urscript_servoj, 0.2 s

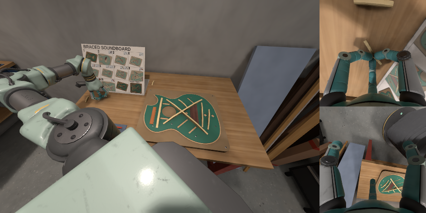R joints 122 66 -99 131 -107 119 95, 332 -299 220, 0 0 -100, -35 94 0, 142, tips 0 -82 147, 71 41 147, -71 41 147. L joints 94 112 -106 87 -118 92 32, 162 708 7, 0 0 -100, 10 99 0, 6, tips 0 13 133, 7 -6 134, -9 -6 133. Torso joints 359. Base. Head 45 50. Camera 77 56 529, 45 45 -77, 71 -71 0
servoj([2.1362, 1.1560, -1.7337, 2.2921, -1.8699, 2.0762, 1.6543]) # right
rq_move(0) # right
set_thumb([0.000, -0.082, 0.147]) # right
set_index([0.071, 0.041, 0.147]) # right
set_middle([-0.071, 0.041, 0.147]) # right
servoj([1.6364, 1.9624, -1.8549, 1.5193, -2.0648, 1.6099, 0.5523]) # left
rq_move(245) # left
set_thumb([0.000, 0.013, 0.133]) # left
set_index([0.007, -0.006, 0.134]) # left
set_middle([-0.009, -0.006, 0.133]) # left
set_torso([0.359])
set_base([0.000, 0.000, 0.0000])
set_head([0.7851, 0.8704])

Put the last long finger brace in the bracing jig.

servoj([1.6164, 1.9687, -1.8143, 1.5304, -2.0726, 1.6388, 0.5431]) # left
rq_move(255) # left
set_thumb([0.000, 0.008, 0.131]) # left
set_index([0.004, -0.003, 0.130]) # left
set_middle([-0.005, -0.002, 0.130]) # left
set_base([0.000, 0.000, 0.0002])
